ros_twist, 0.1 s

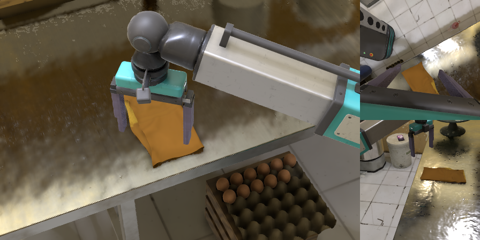R -18 710 948, -1 0 -100, -14 99 0, 128. Camera -727 350 1912, 60 25 -76, 38 -93 -1

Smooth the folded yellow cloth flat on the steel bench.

finished: true
